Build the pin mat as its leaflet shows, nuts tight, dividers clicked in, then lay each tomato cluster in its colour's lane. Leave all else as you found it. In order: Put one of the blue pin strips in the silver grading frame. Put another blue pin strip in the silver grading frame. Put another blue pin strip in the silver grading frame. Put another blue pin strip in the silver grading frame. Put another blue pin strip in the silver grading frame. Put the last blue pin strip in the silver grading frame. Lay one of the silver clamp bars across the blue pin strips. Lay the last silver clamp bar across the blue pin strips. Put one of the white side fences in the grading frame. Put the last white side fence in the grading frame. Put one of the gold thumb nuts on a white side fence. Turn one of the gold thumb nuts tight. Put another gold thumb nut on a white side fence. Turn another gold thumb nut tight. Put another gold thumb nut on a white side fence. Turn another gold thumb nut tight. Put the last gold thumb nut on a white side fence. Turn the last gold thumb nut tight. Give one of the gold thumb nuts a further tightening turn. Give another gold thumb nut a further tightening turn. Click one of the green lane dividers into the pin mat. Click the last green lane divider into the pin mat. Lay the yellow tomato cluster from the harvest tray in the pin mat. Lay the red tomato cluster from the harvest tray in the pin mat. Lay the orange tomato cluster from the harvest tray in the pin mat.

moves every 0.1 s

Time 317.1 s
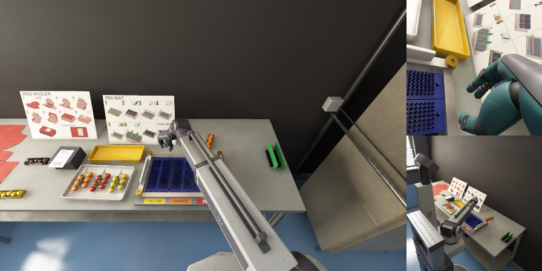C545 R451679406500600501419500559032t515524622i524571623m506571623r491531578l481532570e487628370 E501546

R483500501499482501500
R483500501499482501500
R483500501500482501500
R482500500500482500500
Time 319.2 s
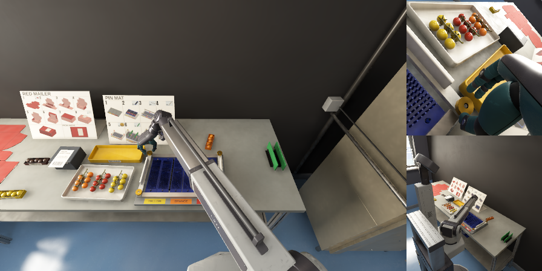C545 R425686406499600501403499475032t515524622i524571623m506571623r491531578l481532570e464635395 E501546

R501512501
R501506500
hold
hold
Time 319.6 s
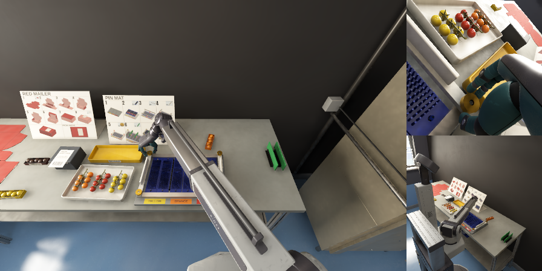C545 R425690406499600501403499475032t515524622i524571623m506571623r491531578l481532570e464638395 E501546

hold
Rt500502500i500496500m500498500
Rt500505500i500493500m500495500
Ri500493500
Rt500505500m500495500
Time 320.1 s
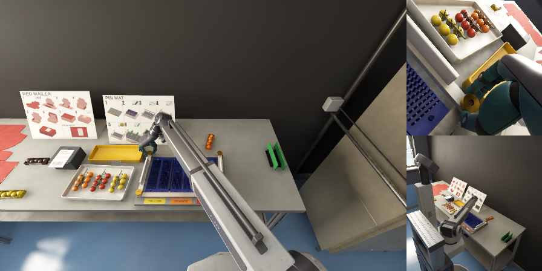C545 R425690406499600501403499475025t515526622i524566623m506567623r491531578l481532570e464638395 E501546

Rt501506498i499495499m500498499
Rt502518494i499490498m500493497r500499496l501500497
Rt503527489i498485496m499488495l502499496
Rr500499496
Ri497484496m499488495r500499496l502500496
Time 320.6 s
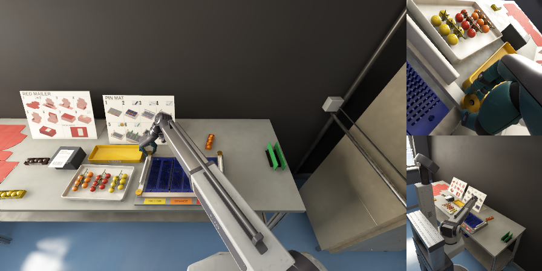C545 R426690406499600501403499475021t515529622i524564623m506565622r491530575l482531566e464638395 E501546

Rr500499496l502500496
Rt502524490i498485496r500499496l501500496
Rt502524491i498487497m500490496r500499496l502498502
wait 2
Rl502500505
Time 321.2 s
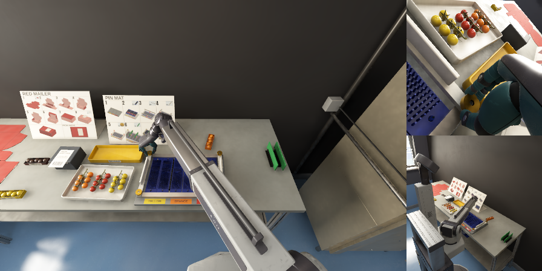C545 R425690406499600501403499475021t515528622i524563623m506565622r492529572l484529565e464638395 E501546

hold
Rr500500497l502500505
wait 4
R501500501500516500500
R501500501500531500500
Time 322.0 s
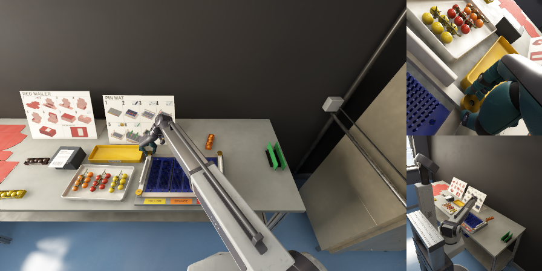C545 R425690406499600500400499491021t514529622i524563623m506565622r492529573l483528567e465638392 E501546

R501500501500535500500
R501500501500536500500
R501500501500536500500
R501500502501536500500
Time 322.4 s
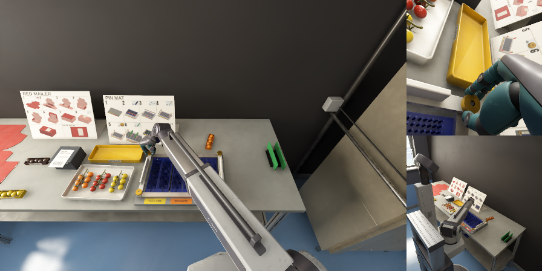C545 R425690406499600500407500538020t512529622i524563623m506566622r492529573l483528567e466637378 E501546

R501500502501536500500
R502500501500536500500
R502500501500536500500
R502500501500536500500
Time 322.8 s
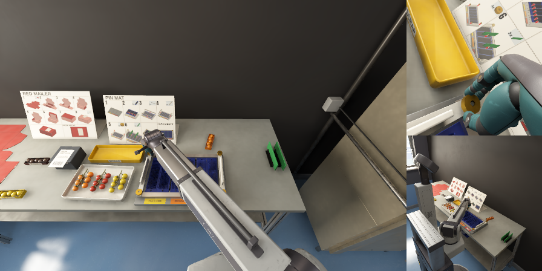C545 R425690406499600500440499580020t510529621i524562623m506566622r492529573l483528567e461637366 E501546

R502499501500536500500
R502500501500537499500
R502500501500537499500l501501505
R503499501500534499500
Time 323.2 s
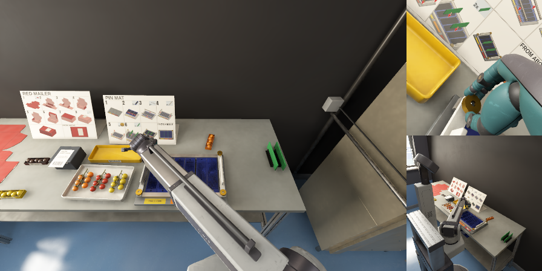C545 R425690406498600501497499600019t507530621i525561623m506566623r492529572l483527568e449637360 E501546

R503499501500522499500
Rt511522492
Ri497492498
Rt513522492
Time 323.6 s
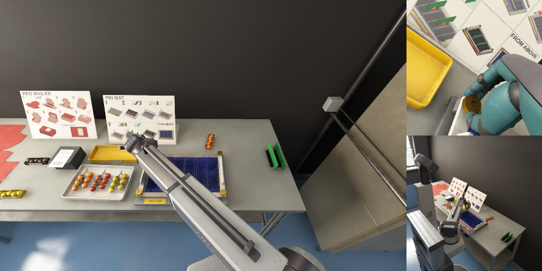C545 R425690406499600501509499600018t507530621i525561623m506566623r492529570l483528571e444637360 E501546

R504499501499503500500
R504499501499516500500
R503500500499530499500
R503500500499537499500
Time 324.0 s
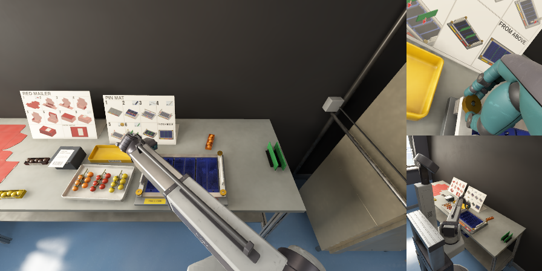C545 R425690406499600501538500593019t507530621i525561623m506566623r492529570l483528572e439637361 E501546

R503499500499536500500
R504499500499523500500
hold
hold
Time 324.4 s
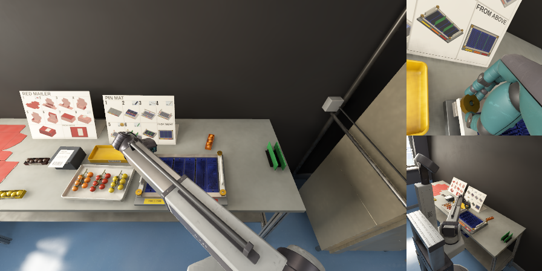C545 R426690406499600501561500579019t507530621i524563623m506564622r492529570l483528572e431637364 E501546

R501500500499513499500
R501500500499526500500
R500500500500530500500
R500499500500528500500m500491496
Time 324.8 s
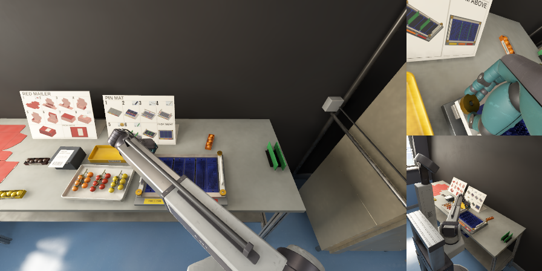C545 R426690406499600501581500558017t504531620i524563623m506564622r492529570l483528572e424638369 E501546

R500499500499518500500
hold
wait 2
Rt508510498i499495499m500497499l501500500
Rt500499500i500499500m499500500l499500500
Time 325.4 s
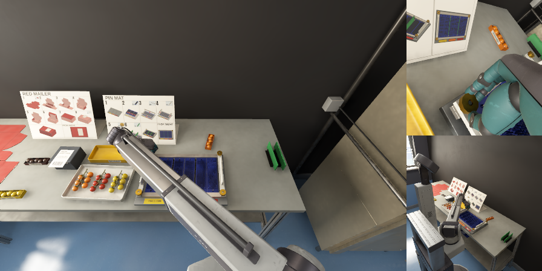C545 R426690406500600501590500545016t504532620i524564623m507562621r492529570l483528572e421638373 E501546

Ri500501500m500501500l501500500
R499499502500501500500t501499500l501500500
R499499501t502499500i500501500m501500500l501500500
Rt502499500m500501500
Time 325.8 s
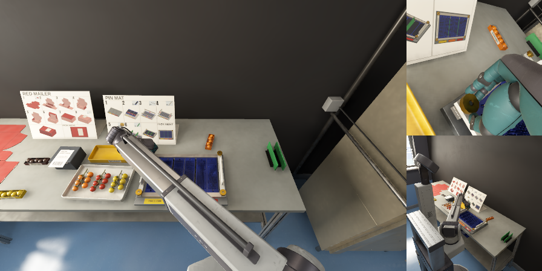C545 R426690406500600501590500543020t502530620i524566623m506565622r492529569l482528571e420638373 E501546

R500499501499500501500t502495500i500505500m500504500r500500501
Rt508493501i499507499m500507500r500501503l501502501
Rt509495501m500508500l501503502
Rt508498502i500501500m500505501r500501503l501504499
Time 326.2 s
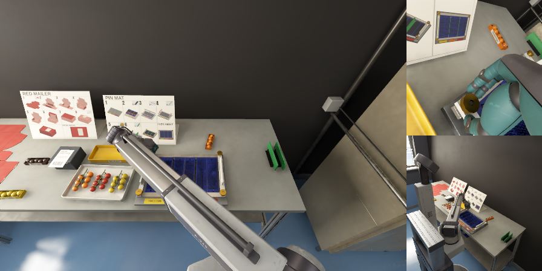C545 R425690406499600500590500543031t508525621i524571623m507570622r492529571l481528572e421637373 E501546

R501498500t505500501i500499500m500501501r499501503l501503499
R501487500m500498501r499501503l501502500
R501476499500498500500m500497500r499501503l501501500
R501477495500492500500t501500500r500501503
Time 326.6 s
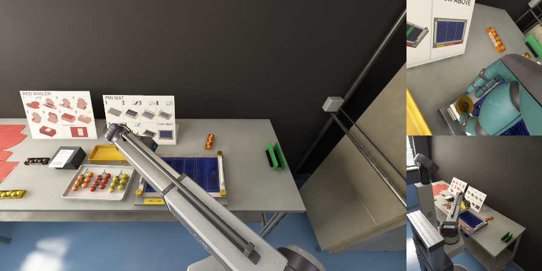C545 R425684406499600500590500544033t514524622i523571623m507572623r492531574l481532573e421633373 E501546

R501483491500485500500r500501503
R501490488500482500500
R501494488500482500500r500500502
R501497488500482500500l501501499
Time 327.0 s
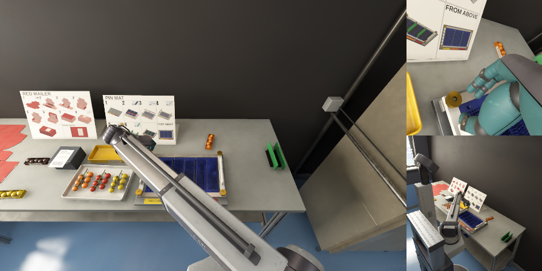C545 R425679401500600500576500565032t515524622i523571623m507571623r492531577l481532572e426628363 E501546

R501498488500482500500
R501499488500482500500
R501500489500482501500
R501500489500483501500l501500500
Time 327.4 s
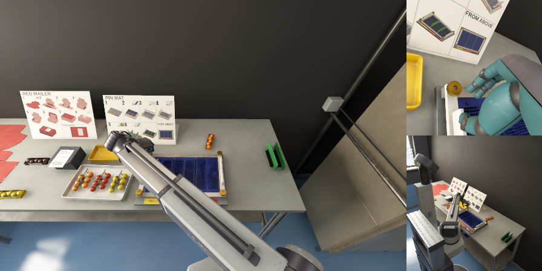C545 R425679396500600500555500584032t515524622i523571623m507571623r492531578l481533571e432628354 E501546

R501500488500483500500
R501500488500482500500
R501500488500482501500
R501499488500482501500
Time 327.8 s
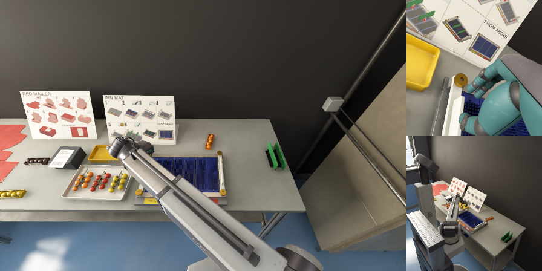C545 R425679390500600500530500595032t515524622i523571623m507571623r492531578l482532571e440628346 E501546

R502499488500482500500
R502500489500482500500
R501500489500482501500
R501500488500483501500
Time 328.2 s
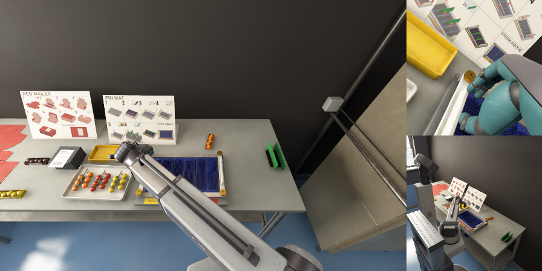C545 R425679385500600501506499600032t515524622i523571623m507571623r492531578l482532571e447628340 E501546

R501500488500483500500
R501500489500482500500
R501500489500482501500
R502499489499482501500
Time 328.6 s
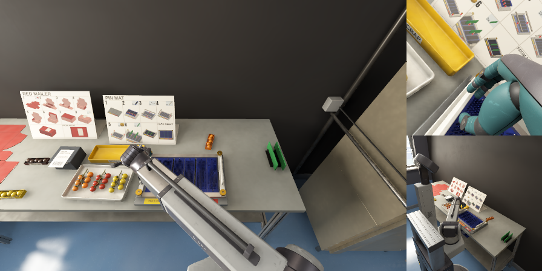C545 R425679379500600501476499597032t515524622i523571623m507571623r492531578l482532571e454628336 E501546

R502499489499482500500
R501500489500482500500
R501500488500482501500
R501500488499482501500
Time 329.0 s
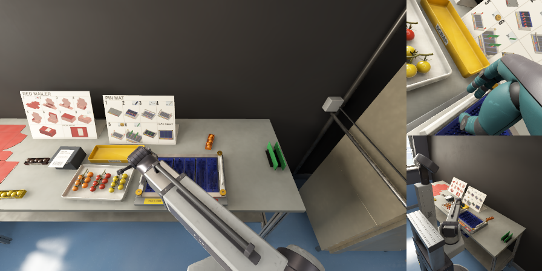C545 R425679373499600501450499586032t515524622i523571623m507571623r492531578l482532571e461628334 E501546

R501500489499482500500
R501500489500482500500
R501499489500483501500
R501499489499483501500
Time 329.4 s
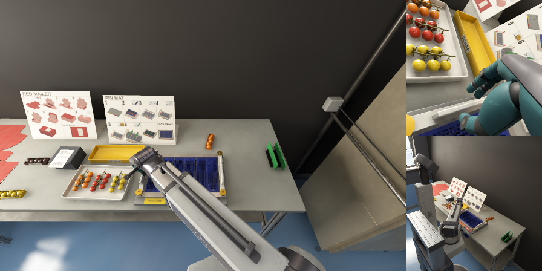C545 R425679368499600501428499570032t515524622i523571623m507571623r492531578l482532571e466627333 E501546

R501500489499482500500
R501500489500482500500
R502500488500482500500
R502500488499482500500
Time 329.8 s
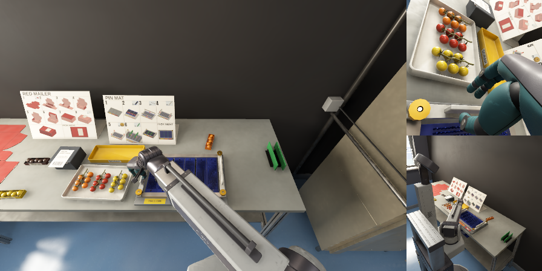C545 R425679362499600501412499548032t515524622i523571623m507571623r492531578l482532571e469627334 E501546

R501500489499482500500
R501500489499482500500
R501499489499482500500
R501499489500482500500
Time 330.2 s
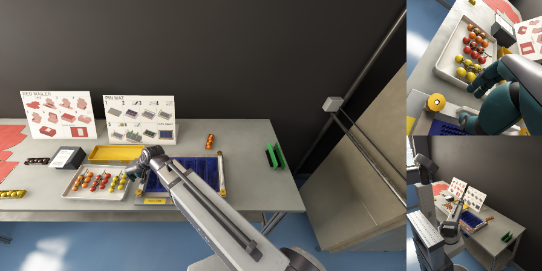C545 R425679357499600501402499522032t515524622i523571623m507571623r492531578l482532571e470627336 E501546

R501500489500482500500
R501500489499482500500
R501500489499482500500
R501502489499482500500
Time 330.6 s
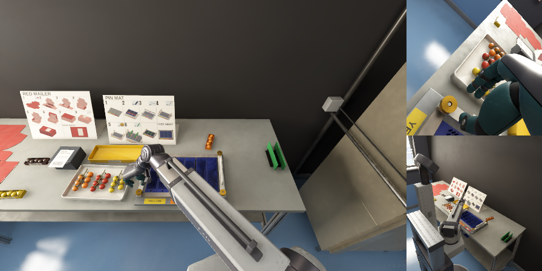C545 R425679351499600501400499494032t515524622i523571623m507571623r492531578l482532571e469627338 E501546

R501505490499484500500
R501510493499489500500
R501514497499494500500
R501510499
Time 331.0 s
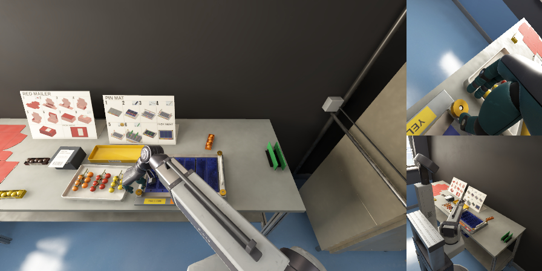C545 R425683348499600501403499476032t515524622i523571623m507571623r492531578l482532571e468631339 E501546

R501503501500499500500
hold
hold
hold
hold
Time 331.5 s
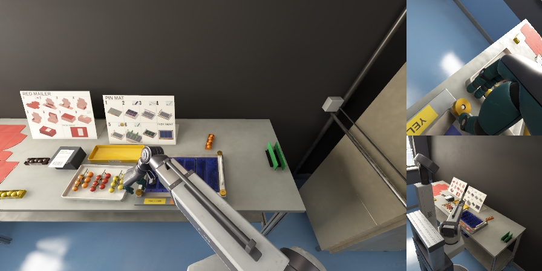C545 R425684348499600501403499475032t515524622i523571623m507571623r492531578l482532571e468632340 E501546

R502507501
R502513501499501500500
R502514501
R501512500500500500500
